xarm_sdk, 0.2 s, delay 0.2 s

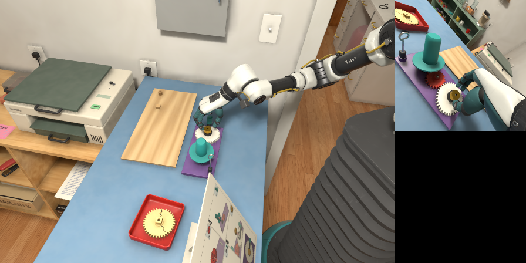R 429 -414 70, 4 -1 -100, 98 -17 4, 31, tips 14 24 124, 24 71 126, 6 70 125, -10 40 59, -22 41 53. Base. Camera 700 273 783, -22 -67 -71, -95 30 2
arm.set_servo_cartesian([429.3, -413.6, 69.6, 177.8, 0.4, 80.1])
arm.set_gripper_position(278)
arm.move_thumb(14.4, 24.1, 124.1)
arm.move_index(23.5, 71.2, 125.8)
arm.move_middle(5.9, 69.8, 125.5)
arm.move_ring(-10.0, 40.1, 58.8)
arm.move_little(-22.0, 40.7, 52.6)
base.move(0.0, 0.0, 0.0)

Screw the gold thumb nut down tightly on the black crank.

arm.set_servo_cartesian([430.1, -414.8, 69.4, 178.0, 0.1, 118.4])
arm.set_gripper_position(281)
arm.move_thumb(15.4, 23.0, 124.1)
arm.move_index(23.6, 70.2, 125.8)
arm.move_middle(5.8, 70.0, 125.4)
arm.move_ring(-10.0, 40.2, 63.0)
arm.move_little(-21.0, 39.7, 58.6)
base.move(-0.1, 0.0, 0.0)
